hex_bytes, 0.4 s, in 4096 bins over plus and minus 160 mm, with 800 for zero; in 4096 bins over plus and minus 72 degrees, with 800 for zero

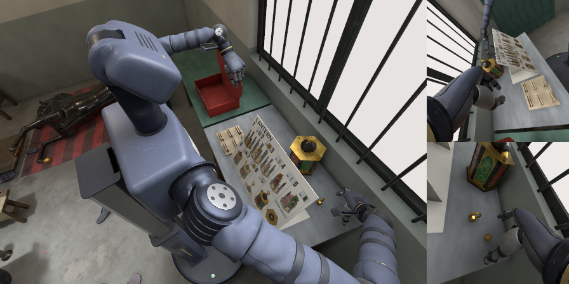R 403 874 275, 0 100 0, 22 0 98, 96, tips 15 -12 123, 24 105 124, 6 107 125, -10 40 66, -21 39 60. L 16 605 789, 4 100 -6, -52 7 85, 7, tips 16 -31 125, 16 -62 126, 7 -44 74, -10 -40 66, -21 -39 60. Base. Camera 1733, -11 79 60, 99 14 0

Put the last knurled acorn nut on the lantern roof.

8077F38FB8008008005378029228137FD7138107FD702804800800800800800800800800800800800800EEF800800800800800800800800800800800800800800800800800800
